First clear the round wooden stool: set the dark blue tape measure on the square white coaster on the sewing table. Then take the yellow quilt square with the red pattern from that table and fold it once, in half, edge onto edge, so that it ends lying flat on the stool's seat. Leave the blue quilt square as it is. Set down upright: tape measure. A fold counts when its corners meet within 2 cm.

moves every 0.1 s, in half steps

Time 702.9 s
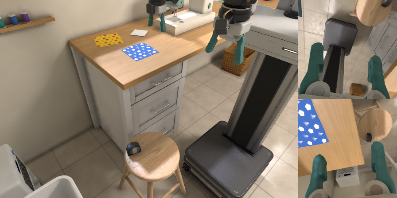C541 R510582463500600500564500423072e563472457 L551564366500600500436500577072e618473378

R504498498 L504498500500500500496
R501504484499502503500 L503508492499504503500
R495512458497504504500 L500524482496512506489
R488522428496508506500 L497542470494520512500
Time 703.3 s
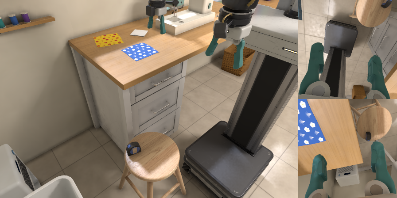C541 R509584459499600499563500422072e562473456 L550567364498600499440500580066e618474378

R482528407495510509500 L494554461492526515482
R479534392494512510500 L494562454491530518500
R479534388492514511500 L494566452491532518493
R479536388493514512500 L494566452492532520500
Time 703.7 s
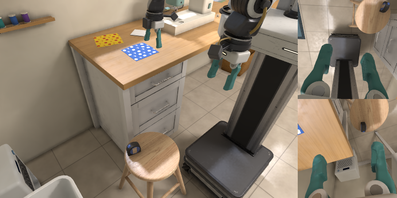C541 R505591439493600496556500417072e556476451 L548580355487599495457499590047e614476374

R478538391493514512500 L495564453492530520496
R478546395493512512500 L496554460491526518500
R478554399492512511500 L496542469493522512500
R477566407492512511500 L499526480495514509500
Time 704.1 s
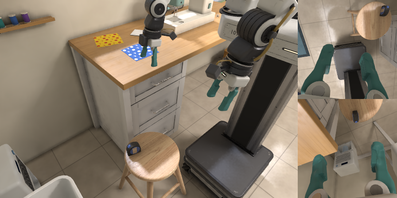C541 R500600419486599493549501413072e549482440 L547590348476597494472500596043e610480368

R475576416494512510500 L502512490
R475586430495510509500 L504502498499502503500
R479596442495508509500
R479602457495508509500
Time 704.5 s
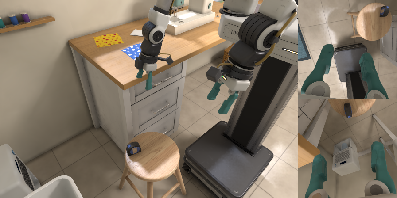C541 R495618406480598491543500410072e540496428 L547591347475597493474500597043e609481366

R480608467495506509500
R481612478496506506500
R482612486498504505500
R483612493498504505500
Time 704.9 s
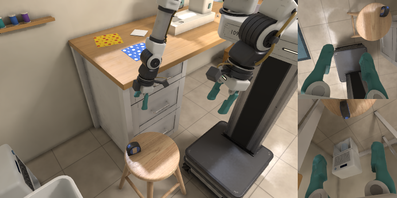C541 R491640401477597490540500408072e533515420 L547591347475597493474500597043e609481366

R482610495
R485596496497502504500
R488576497497502504500
R493548499
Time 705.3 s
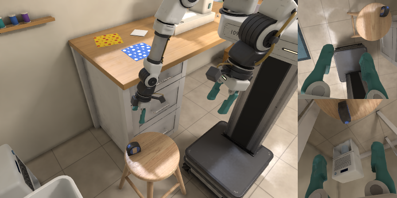C541 R488657400476596490538500408072e530534419 L547591348475597493474500597043e609481366

R498522501
hold
hold
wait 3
R501496502
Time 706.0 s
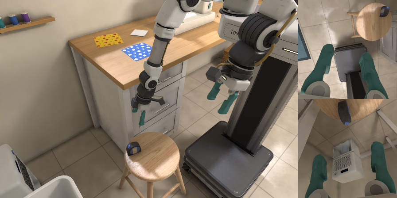C541 R488659400475596489538500408072e530537419 L547591347475597493474500597043e609481366

hold
hold
hold
R502498499
R502504499e502508495 L504504500e500508500
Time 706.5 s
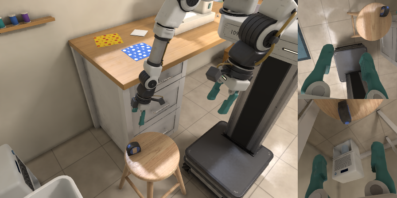C541 R488659400475596489538500408072e530537419 L547591348475597493474500597043e609481366

R502516499e503520496 L504516500e500520500
R503532501e501536497 L503532501e500536500
R503544501e502548499 L500546500e497548499
R503556501e502560499 L500556500e494556496
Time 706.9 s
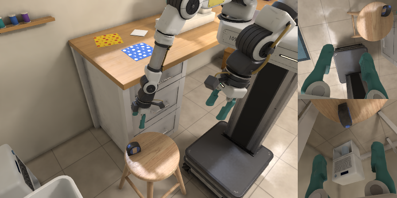C541 R488666400475596489538500408072e531543419 L547598347475597493474500597043e609487367

R502558499e502562499 L503558501e494556496
R502556499e502560499 L503556501e494554496
R502546499e500550500 L503546501e497548499
R503542501e500546500 L503544501e499546498
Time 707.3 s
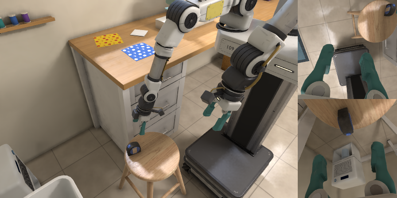C541 R488677400475596489538500408072e531554419 L547608347475597493474500597043e608497366

R501542502e500546500 L503544501e499546498
R501542502e502546499 L503542501e500546500
R500544500e501548497 L502544499e498548501
R502544499e501548497 L503544501e500548500
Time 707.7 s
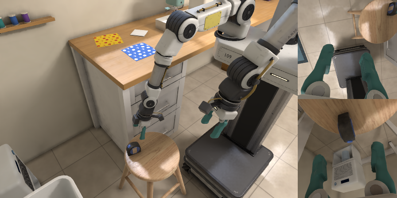C541 R488685400475596489538500408072e531563419 L547617348475597493474500597043e608505366

R502544499e502548499 L503546501e499550498
R503546501e500548500 L503546501e499548498
R503544501e500548500 L502544499e499548498
R502542499e500546500 L502542499e500548500
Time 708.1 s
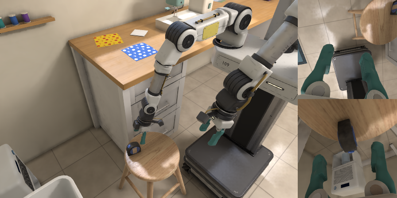C541 R488695400475596489538500408072e531572419 L547626347475597493474500597043e608515366

R500534500e500538500 L502536499e505544502
R500524500e500528500 L503524501e505534502
Re500514500 L503510501e504518500
hold
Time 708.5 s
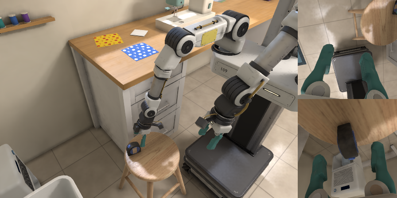C541 R488699400475596489538500408072e530577419 L547630348475597493474500597043e610521367

R503498501
hold
hold
R500502500
R491520500501496502500
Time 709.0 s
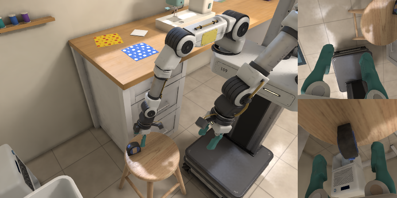C541 R488699400475596489538500408072e531577419 L547630347475597493474500597043e610521367

R481540498501492502500
R473552495
R471552490500496500500
R472548489
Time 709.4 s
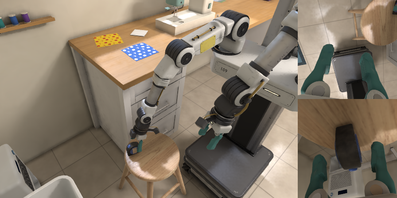C541 R483709399475596489542500409072e531589420 L547630348475597493474500597043e610521367

R477542489
R486526494
hold
hold
